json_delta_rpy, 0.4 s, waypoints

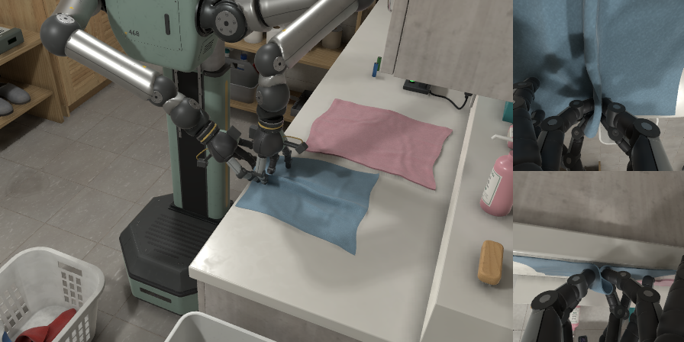R 345 427 918, -11 77 -62, -96 -24 -13, 7, tips 0 -13 145, 23 100 132, 0 12 146, -23 101 131. L 347 458 923, 2 -1 -100, 99 -11 2, 0, tips 0 9 146, 23 -78 145, 0 -8 147, -23 -78 145. Camera 1322 825 1759, -73 -30 -62, -40 92 3

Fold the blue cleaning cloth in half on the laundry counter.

{"right": {"position": {"x": -0.2, "y": -0.1, "z": -0.6}, "rotation": {"roll": 0.0, "pitch": 0.0, "yaw": 0.1}, "grip": 0.00, "thumb": {"thumb_x": 0.0, "thumb_y": 6.9, "thumb_z": -0.3}, "index": {"index_x": 0.0, "index_y": 2.7, "index_z": -2.6}, "middle": {"middle_x": 0.0, "middle_y": -7.6, "middle_z": 0.2}, "ring": {"ring_x": 0.0, "ring_y": 1.1, "ring_z": -1.6}}, "left": {"position": {"x": 0.2, "y": 1.6, "z": -0.1}, "rotation": {"roll": 0.2, "pitch": 0.0, "yaw": -5.5}, "thumb": {"thumb_x": 0.0, "thumb_y": -12.0, "thumb_z": -6.0}, "index": {"index_x": 0.0, "index_y": 1.0, "index_z": 1.0}, "middle": {"middle_x": 0.0, "middle_y": 17.1, "middle_z": -8.0}, "ring": {"ring_x": 0.0, "ring_y": 0.5, "ring_z": 0.2}}}
